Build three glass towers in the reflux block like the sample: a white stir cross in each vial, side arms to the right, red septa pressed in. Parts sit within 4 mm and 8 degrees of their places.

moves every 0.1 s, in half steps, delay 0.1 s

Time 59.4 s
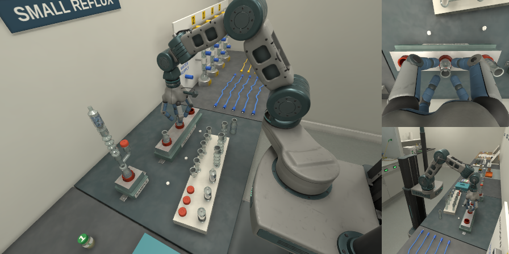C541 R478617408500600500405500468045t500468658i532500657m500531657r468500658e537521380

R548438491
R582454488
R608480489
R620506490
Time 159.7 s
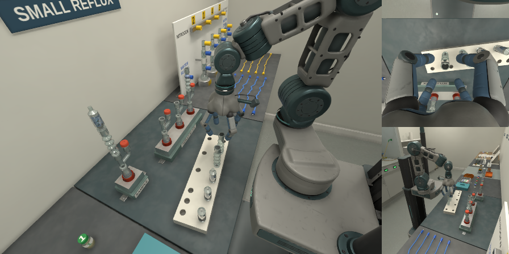C541 R523608369500600500405500468074t500454657i546500657m500547657r453500657e586509363

hold
hold
R500532500t500504500i496500500m500496500r504500500
R499566502t500511500i489500500m500488500r511500500
R497588501t500511500i488500500r511500500e439506499
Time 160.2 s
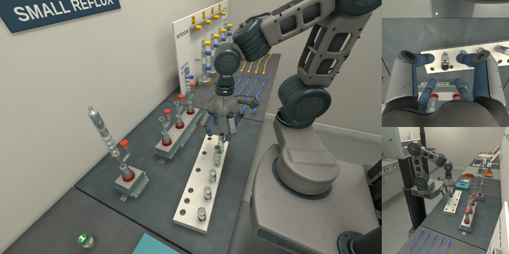C541 R523611369500600500405500468073t500454657i546500657m500546657r454500657e584509363

R500592500t500511500i489500500m500488500r511500500e435514499
R505572498t500511500i488500500m500488500r511500500e449516501
R497544501t500511500i489500500m500488500r511500500e471510502
R497520501t500511500i488500500m500488500r511500500
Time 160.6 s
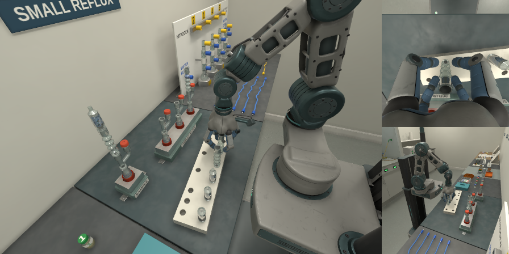C541 R523629369500600500405500468044t500469657i532500657m500532657r467500657e571511363

Rt500511500i488500500m500488500r512500500
Rt500501499i498500499m500498499r502500499
Rt500503498i495500497m500494497r505500497
Rt500507496i489500494m500488493r510500494
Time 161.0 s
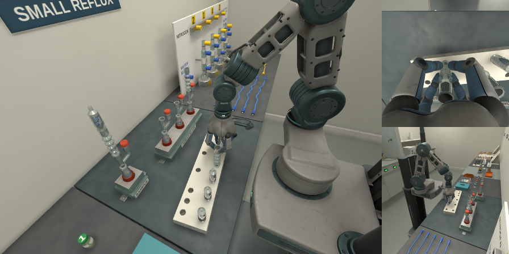C541 R522631369500600500405500468024t500479658i521500658m500521658r478500658e570512364

Rt500509496i486500493m500485493r513500494
hold
R500498500m500487494
R500486500t500506497i491500496m500489495r509500496
